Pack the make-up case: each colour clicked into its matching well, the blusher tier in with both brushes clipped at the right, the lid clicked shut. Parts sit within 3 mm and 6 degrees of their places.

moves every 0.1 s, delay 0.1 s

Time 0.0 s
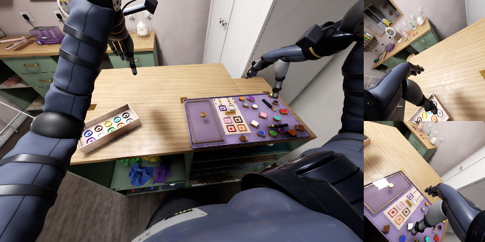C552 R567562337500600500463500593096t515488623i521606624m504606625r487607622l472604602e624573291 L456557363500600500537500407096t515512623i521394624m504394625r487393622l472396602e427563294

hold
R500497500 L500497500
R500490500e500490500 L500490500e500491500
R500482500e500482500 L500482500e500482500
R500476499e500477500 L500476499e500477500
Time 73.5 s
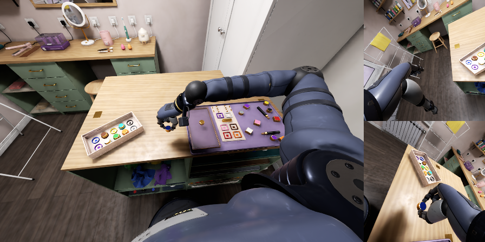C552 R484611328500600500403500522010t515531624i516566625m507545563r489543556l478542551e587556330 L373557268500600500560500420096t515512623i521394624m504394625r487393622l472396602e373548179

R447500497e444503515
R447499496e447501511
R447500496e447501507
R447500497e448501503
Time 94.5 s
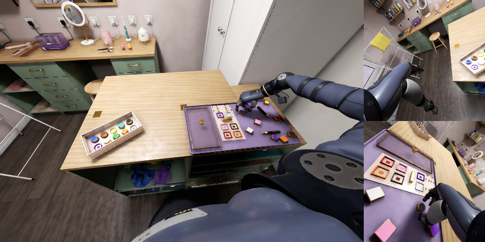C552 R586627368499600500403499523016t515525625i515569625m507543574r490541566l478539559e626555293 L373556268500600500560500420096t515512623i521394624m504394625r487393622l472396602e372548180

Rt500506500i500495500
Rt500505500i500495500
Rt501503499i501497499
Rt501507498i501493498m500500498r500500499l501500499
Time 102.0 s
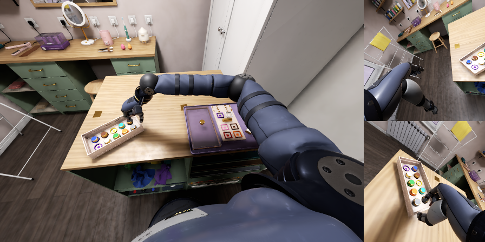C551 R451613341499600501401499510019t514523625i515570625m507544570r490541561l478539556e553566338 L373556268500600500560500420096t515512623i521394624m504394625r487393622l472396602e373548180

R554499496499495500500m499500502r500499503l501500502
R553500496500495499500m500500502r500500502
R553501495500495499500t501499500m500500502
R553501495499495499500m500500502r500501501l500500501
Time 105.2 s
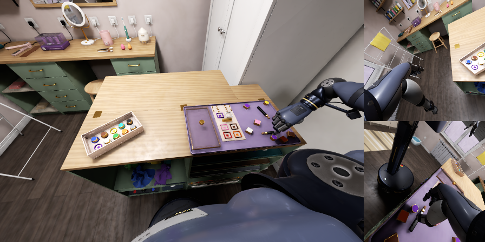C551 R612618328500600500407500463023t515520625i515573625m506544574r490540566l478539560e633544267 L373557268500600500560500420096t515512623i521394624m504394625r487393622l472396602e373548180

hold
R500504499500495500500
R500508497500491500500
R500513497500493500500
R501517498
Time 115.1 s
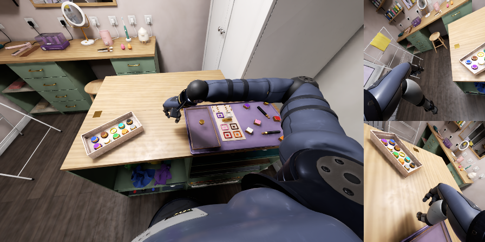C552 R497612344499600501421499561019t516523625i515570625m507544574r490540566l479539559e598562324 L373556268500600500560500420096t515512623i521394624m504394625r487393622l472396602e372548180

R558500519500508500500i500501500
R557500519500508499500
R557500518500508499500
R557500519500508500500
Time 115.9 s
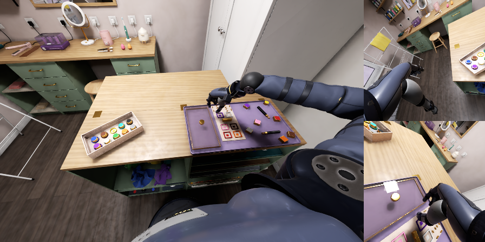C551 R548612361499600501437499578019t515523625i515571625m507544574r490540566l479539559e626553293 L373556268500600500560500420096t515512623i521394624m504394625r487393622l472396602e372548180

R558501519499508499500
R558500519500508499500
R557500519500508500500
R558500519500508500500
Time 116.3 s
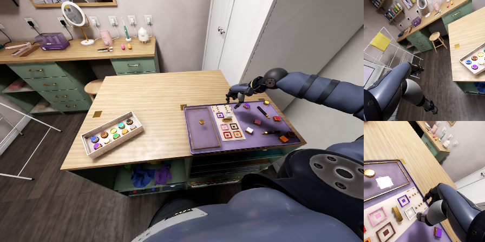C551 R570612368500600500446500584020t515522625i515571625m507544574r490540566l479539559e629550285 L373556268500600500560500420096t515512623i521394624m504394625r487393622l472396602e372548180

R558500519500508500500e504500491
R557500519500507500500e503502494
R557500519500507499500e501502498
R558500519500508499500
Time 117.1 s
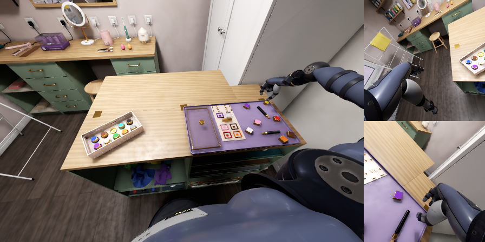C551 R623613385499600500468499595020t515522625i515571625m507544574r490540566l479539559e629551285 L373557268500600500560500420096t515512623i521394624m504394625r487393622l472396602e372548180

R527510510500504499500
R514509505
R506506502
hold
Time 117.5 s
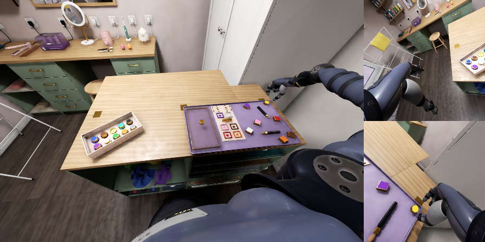C552 R631617388500600500471500596020t515522625i515571625m507544574r490540566l479539559e628552289 L373557268500600500560500420096t515512623i521394624m504394625r487393622l472396602e372548180

R500501500
hold
hold
R498504498
R496509497
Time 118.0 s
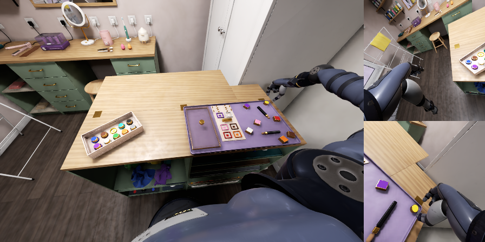C552 R631618388500600500471500596020t515522625i515571625m507544574r490540566l479539559e628553289 L373557268500600500560500420096t515512623i521394624m504394625r487393622l472396602e372548180

R497514498
R498517499
R499516500
R500512500
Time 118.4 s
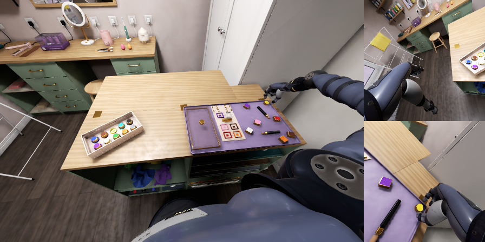C551 R629624387500600500471500596020t515522625i515571625m507544574r490540566l479539559e628553289 L373557268500600500560500420096t515512623i521394624m504394625r487393622l472396602e372548180

R500507500
R500504499
R501501498
R501501496
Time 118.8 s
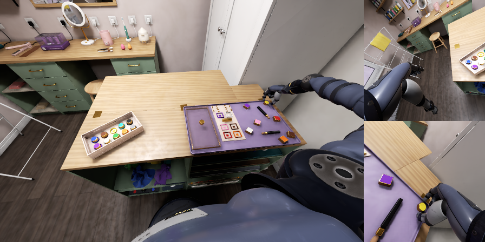C551 R629627387500600500471500596020t515522625i515572625m507544574r490540566l479539559e627553290 L373557268500600500560500420096t515512623i521394624m504394625r487393622l472396602e373548180

R502501495
R502500496
R501501496
R500502496t500505500i500496500
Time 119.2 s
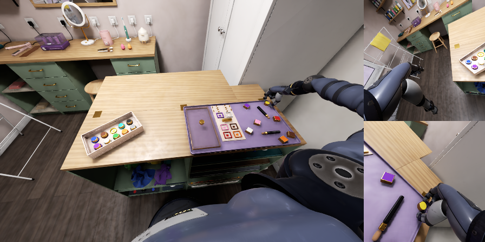C551 R630627385500600500471500596020t515522625i515571625m507544574r490540566l479539559e628553289 L373557268500600500560500420096t515512623i521394624m504394625r487393622l472396602e372548180

R500502497i500495500
Rt500505500i500495500
R501501500t500505500i500495500
Rt499505500i500495500
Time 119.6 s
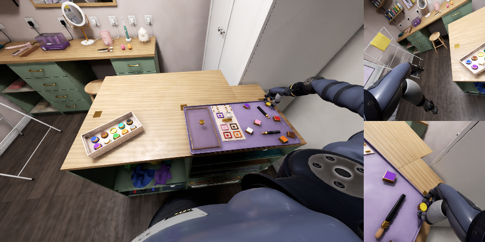C552 R630628384500600500471500596013t516528625i515567626m507544574r490540566l479539559e628553288 L373557268500600500560500420096t515512623i521394624m504394625r487393622l472396602e372548180

R500500500t499501500i500498500
Rt500505498i501494498m499500499r500500499
Rt501509497i501490497m500500497r500500497l501501498
R500498500t501512497i501489497
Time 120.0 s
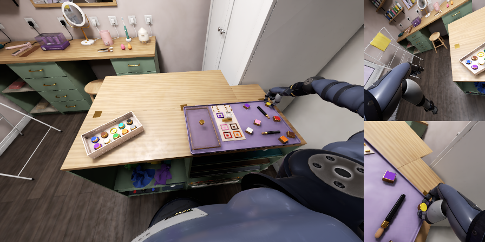C551 R630628384500600500471500596011t515528624i515565625m506544573r490540566l479539559e628553288 L373557268500600500560500420096t515512623i521394624m504394625r487393622l472396602e372548180

R500494500m500500497r500500497l501500497
R499487500500499500500t501512497i502489497m500500497r500500497l500500498
R497481499500498500500m500500497r500500497l500500498
R489472497500496500500m500500497r500500497l500500498
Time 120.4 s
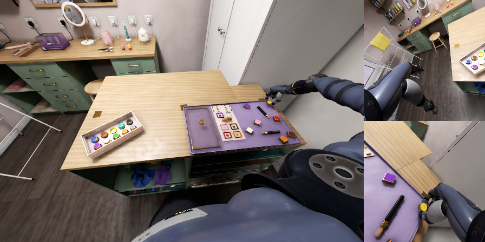C552 R630623384500600500470500595010t515530624i515564625m507544569r490540561l479539555e629552287 L373557268500600500560500420096t515512623i521394624m504394625r487393622l472396602e372548180

R478467495500495500500
R462472492500493500500m500500497r500501497l500501498
R449481489500492500500
R444491487499492500500m500500497l500501498
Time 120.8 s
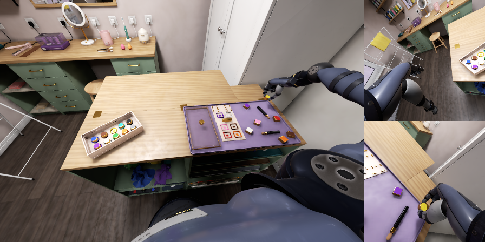C551 R614611381500600501460500592010t515530624i516565625m507544565r490541558l479540553e631549281 L373557268500600500560500420096t515512623i521394624m504394625r487393622l472396602e372548180

R442497487499492501500r499501498e502501497
R442499487500492501500e500503501
R442500487500492501500m500501499r500501499l500501499
R442500487500492500500
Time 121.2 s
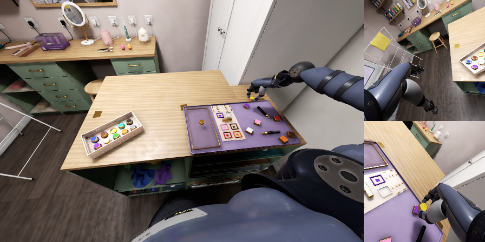C552 R592610375500600500451500587010t515530624i516565625m507544564r490542556l478541552e631550281 L373557268500600500560500420096t515512623i521394624m504394625r487393622l472396602e372548180

R441500487500492500500
R441500487500492501500
R442500487500492501500
R442500487499492500500
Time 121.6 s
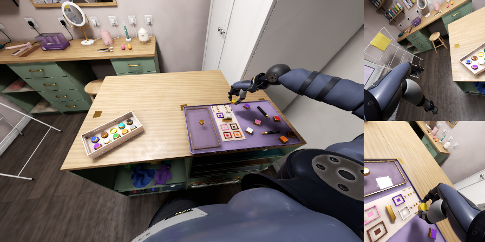C551 R563610369500600501440499580010t515530624i516565625m507545563r490542556l478542551e628552288 L373557268500600500560500420096t515512623i521394624m504394625r487393622l472396602e372548180

R442500487499492500500
R442500487500492500500
R442500487500492501500e481507532
R442500487500492501500
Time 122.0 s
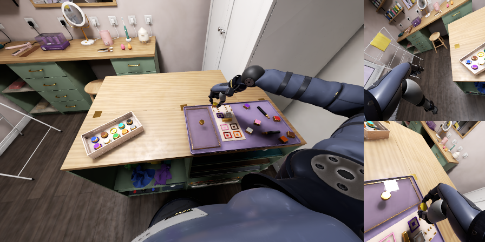C552 R538611363500600500430500572010t515530624i516565625m507545563r490542556l478542551e621556301 L373557268500600500560500420096t515512623i521394624m504394625r487393622l472396602e372548180

R442499487500492500500t502511497r499501499
R441500486500492500500
R442499487501492500500
R442500487500492500500
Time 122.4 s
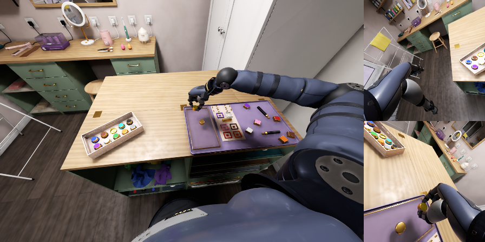C552 R515610358500600500423500564010t516530624i516565625m507545563r490543556l478542551e611559313 L373557268500600500560500420096t515512623i521394624m504394625r487393622l472396602e372548180

R442500487500492501500e457505532
R442499487500492501500
R442499487500492500500
R442500486500492500500
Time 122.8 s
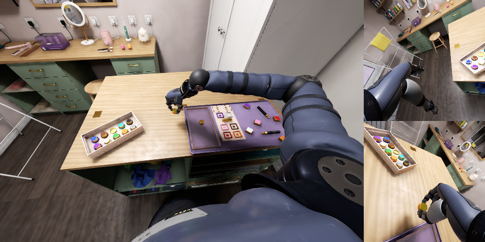C552 R490610353500600500416500554010t516530624i516565625m507545563r490543556l478542551e593561327 L373556268500600500560500420096t515512623i521394624m504394625r487393622l472396602e372548180

R442500487501492501500
R442499487501492501500e447502515
R442499486500492500500e444499512
R443500486500492500500
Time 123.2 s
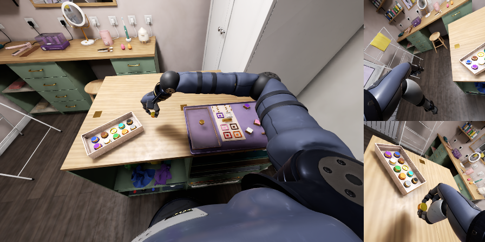C551 R461610346500600500409500542010t516530624i516565625m507545563r490543556l478542551e564564337 L373557268500600500560500420096t515512623i521394624m504394625r487393622l472396602e372548180

R443500487500493501500
R442499487501493501500
R442500487501492501500
R445502488500492501500e447499491
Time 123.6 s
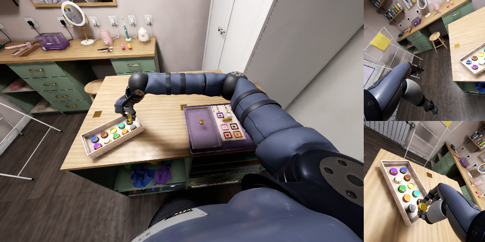C552 R435610341500600500405500531010t516530624i516565625m507545563r490543556l478542551e539565337 L373556268500600500560500420096t515512623i521394624m504394625r487393622l472396602e372548180

R450504489500493501500
R460507491501495501500
R472510494501497500500
R486509498
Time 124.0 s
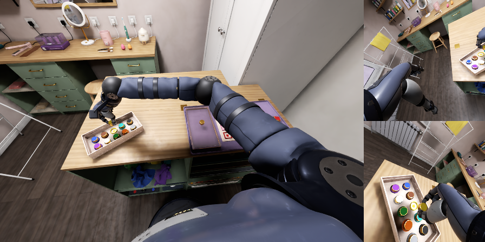C551 R418614337500600500403500523010t516530624i516565625m507545563r490543556l478542551e521566332 L373557268500600500560500420096t515512623i521394624m504394625r487393622l472396602e373548180

R495507499500499501500
hold
hold
hold
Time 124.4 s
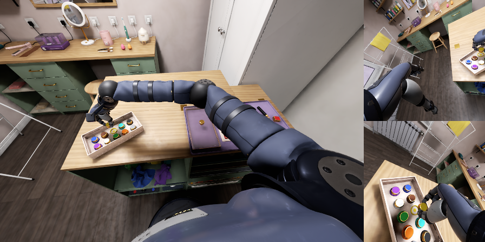C552 R416615336500600500402500522010t516530624i516565625m507545563r490543556l478542551e520567331 L373557268500600500560500420096t515512623i521394624m504394625r487393622l472396602e373548180

hold
R500509500t501513496i501486496
R501518500i502486496
R501520500
R500517500
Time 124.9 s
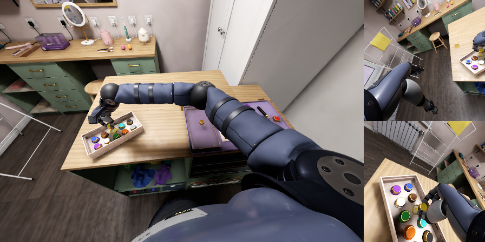C551 R416620336500600500402500522010t516530624i515564625m507545563r490543556l478542551e520570330 L373557268500600500560500420096t515512623i521394624m504394625r487393622l472396602e373548180

R500512499
R500507500
R500505500
R500505500
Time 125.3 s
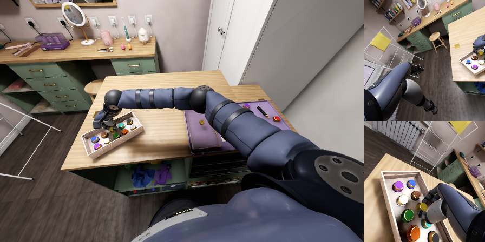C551 R416625336500600500403500522010t516530624i516564625m507545563r490543556l478542551e520573329 L373557268500600500560500420096t515512623i521394624m504394625r487393622l472396602e373548180

R500505500
R500504500
R500504500
R500504500
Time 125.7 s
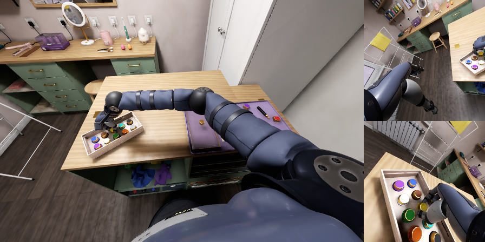C551 R416627336499600500402499522010t516529624i516564625m507545563r490543556l478542551e520574329 L373557268500600500560500420096t515512623i521394624m504394625r487393622l472396602e372548180

hold
R501504500
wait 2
R501502500t501507498i501493498
R500500500t500499500i500499500
R500497500t500498500i500501500e500496501
R501494500t500498500i500503500e501494502
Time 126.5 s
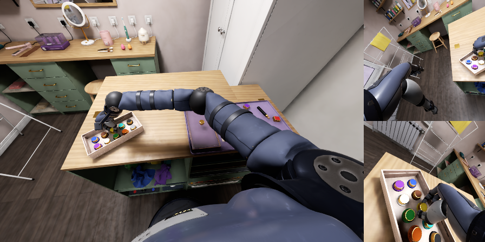C552 R416626336500600500402500522013t516527624i515565626m507545563r490543556l478542551e520573329 L373557268500600500560500420096t515512623i521394624m504394625r487393622l472396602e373548180

R501488500t500497500i500504500e501491503
R502483500t500497500
R508476500i500502500m500499504r500499502l500499501
R516471500500501500500t500498500i500502500m500498507r500498506l501498505
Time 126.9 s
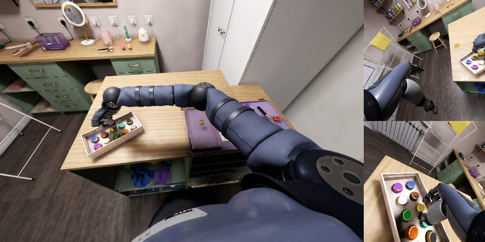C551 R417619336499600500402499522017t516525624i515569626m507545564r490542556l478541551e522568331 L373557268500600500560500420096t515512623i521394624m504394625r487393622l472396602e373548180

R532478501500503500500m500498507r500499504l500499504
R546488501500504500500m499500506r501498504l500499503
R553496501500505500500m499501504r500499505l500500502e550497512
R553499501499505500500t500499500i500501500m500500502e550498508
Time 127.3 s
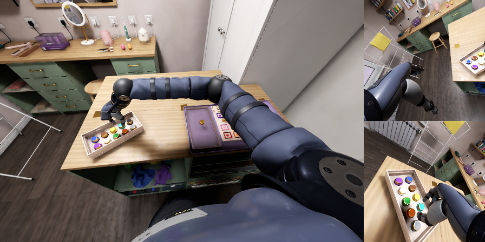C551 R432612336499600501404499527018t516523624i515571626m506543572r490540561l478540555e533566335 L373557268500600500560500420096t515512623i521394624m504394625r487393622l472396602e373548180

R552500501499504499500m500500502l501500502e549500504
R552500500500504499500r500500502e551499501
R553501500500504499500l500500502e552498498
R554501500499504499500t500499500l500500502
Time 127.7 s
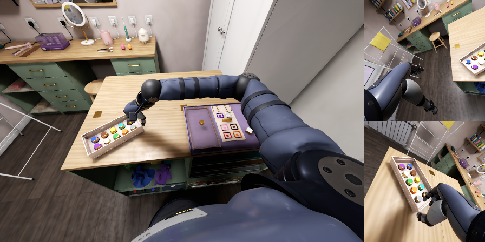C551 R458612337499600501406499534020t515523624i516572626m506543574r490540566l478540558e562565337 L373557268500600500560500420096t515512623i521394624m504394625r487393622l472396602e373548180

R553501501499505500500
R553501501499505500500
R553501501499504499500
R552500500500504499500
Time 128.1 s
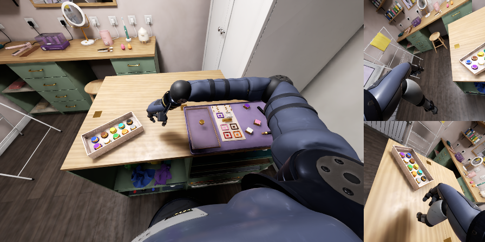C552 R478612337499600500408499540020t515522624i516572626m506543574r490540566l478540559e579565333 L373557268500600500560500420096t515512623i521394624m504394625r487393622l472396602e372548180

R552500500500504499500e550491475
R552500501499504499500t500499500i500501500e550488471
R552500501499504500500e547489466
R552500501500505500500e544489462
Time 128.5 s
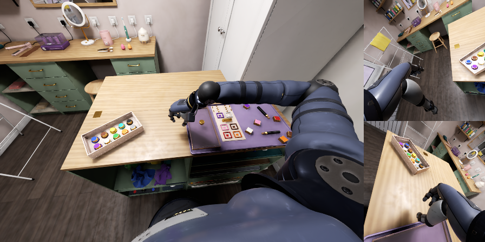C552 R501612337499600500411499546021t515522624i516572626m506543574r490540566l478540559e601562322 L373557268500600500560500420096t515512623i521394624m504394625r487393622l472396602e372548180

R552501500500505499500
R552501500499504499500t500499501
R552500501499504500500
R552500501500504500500t500499500i500501500
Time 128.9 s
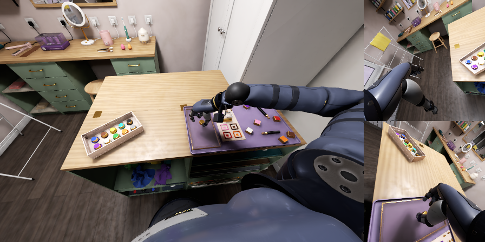C552 R527612337499600500415499552023t515520625i516573626m506543574r490540566l478540559e623555298 L373557268500600500560500420096t515512623i521394624m504394625r487393622l472396602e373548180

R553500500500505500500
R553500501500505500500
R552500501500504499500i499500500
R552501501499504499500t500499500i499500500e511490456
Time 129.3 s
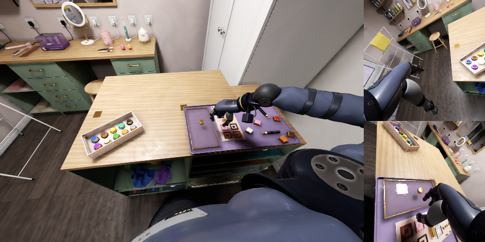C551 R547612338499600501418499558023t515520624i516574626m506543574r490540566l478540559e631550281 L373557268500600500560500420096t515512623i521394624m504394625r487393622l472396602e372548180

R552501501499504500500
R552500501500504500500i500501500
R552502501500505499500
R549504500500505500500
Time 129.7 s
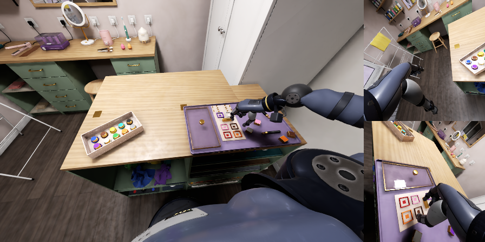C551 R573612338500600500423500564025t515519624i515574626m506543574r490540566l478540559e634544260 L373556268500600500560500420096t515512623i521394624m504394625r487393622l472396602e372548180

R541507500500503500500e500502481
R531510501500502499500e501505487
R518510501e500503497
R508508500
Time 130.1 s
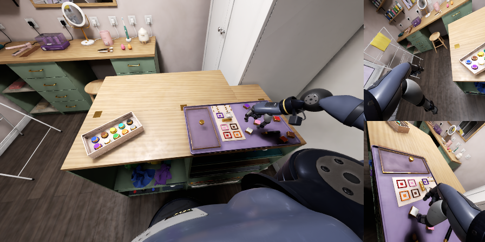C551 R586617338500600501425499567025t515519624i515575626m506543574r490540566l478540559e634545253 L373557268500600500560500420096t515512623i521394624m504394625r487393622l472396602e372548180

R502504500
hold
hold
hold
R499504499
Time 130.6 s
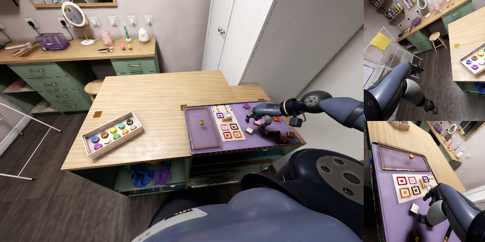C551 R587618338500600500425500567025t515519624i515575626m506543574r490540566l478540559e634545254 L373557268500600500560500420096t515512623i521394624m504394625r487393622l472396602e373548180

R497509497500499500500
R497514497
R498517498
R500517500
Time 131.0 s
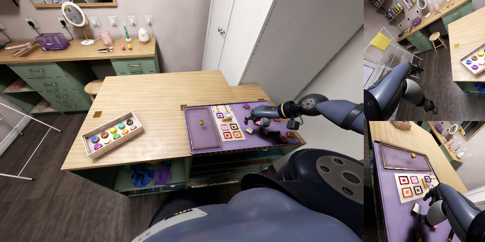C551 R586621337500600500425500566025t515519624i515575626m506543574r490540566l478540559e634545255 L373557268500600500560500420096t515512623i521394624m504394625r487393622l472396602e373548180

R500514500t500504500i500495500
R500509500t500505500i500494500
R500505500t500505500i500494500
R500502500t500504500i500494500
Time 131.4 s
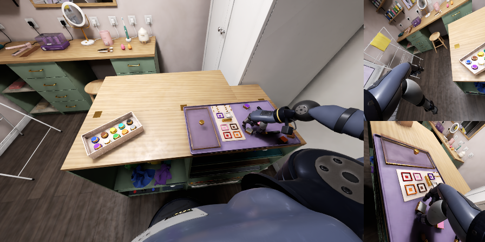C552 R586627337500600500425500566020t515522624i515571626m506543574r490540566l478540559e634546257 L373557268500600500560500420096t515512623i521394624m504394625r487393622l472396602e372548179

R500501500t500504500i500494500
Rt500504500i500493500
Rt500501500i500497499
Rt500505499i501493498m500500499r500501499l501500499
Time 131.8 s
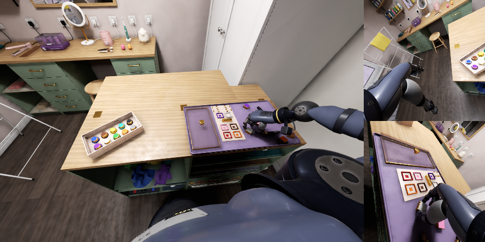C551 R586628337500600500425500566014t515526625i515566626m506543574r490540566l478540559e634546257 L373557268500600500560500420096t515512623i521394624m504394625r487393622l472396602e373548180

Rt501510497i502489496m500500497r500500497l501500497
Rt501512497i502489497
Rt501513497i501488497m500500497r500500497l501500497
Rm500500497r500500497
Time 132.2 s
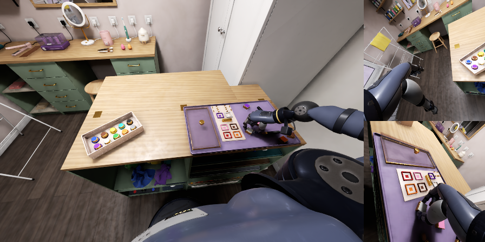C552 R586628337500600500425500566013t515526624i516564625m506543572r490540564l479540557e634546257 L373557268500600500560500420096t515512623i521394624m504394625r487393622l472396602e373548180

R500497500m500500497r500500497l500500498
R500492500m500500497r500500497l500500498
R500485500500499500500
R500480500500497500500m500500497r500501497l500501498
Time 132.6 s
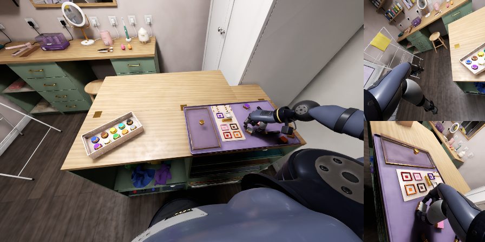C552 R586627337500600500425500566013t515526624i515564626m506544568r490540560l479540554e634546257 L373557268500600500560500420096t515512623i521394624m504394625r487393622l472396602e373548179

R497478504500491500500
R493478509500485500500m500500497r500501498l500501498
R490482515499483500500
R487487519499483500500
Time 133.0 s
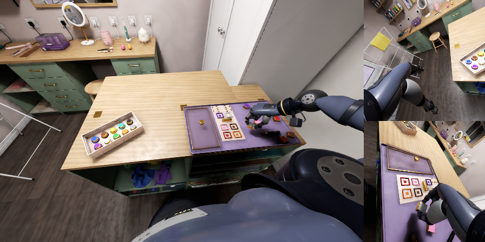C551 R584616340500600501415500553013t515526624i515564626m506544564r490541557l478541552e634547260 L373557268500600500560500420096t515512623i521394624m504394625r487393622l472396602e373548180

R486492522500483500500m500501499r500501499l500501499
R485495522500483501500
R485497522500483501500
R485499522500483500500r499502499
